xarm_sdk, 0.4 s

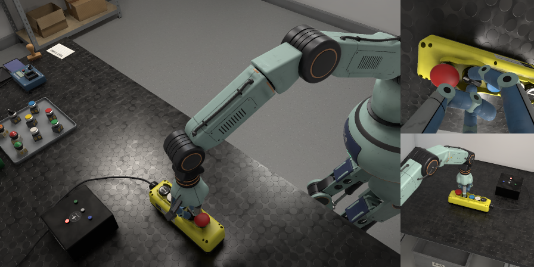R 576 294 88, 1 0 -100, 53 -85 0, 25, tips 0 28 102, 14 2 144, -13 15 145. Camera 498 832 947, 5 -70 -72, -100 0 -7
arm.set_servo_cartesian([575.9, 293.8, 87.6, -180.0, -0.4, 31.9])
arm.set_gripper_position(152)
arm.move_thumb(0.0, 27.9, 102.3)
arm.move_index(14.0, 2.0, 144.3)
arm.move_middle(-13.1, 15.4, 145.5)

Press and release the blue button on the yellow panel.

arm.set_servo_cartesian([573.6, 292.2, 90.2, -180.0, -0.4, 50.3])
arm.set_gripper_position(167)
arm.move_index(16.5, 9.7, 146.5)
arm.move_middle(-16.6, 8.8, 146.3)
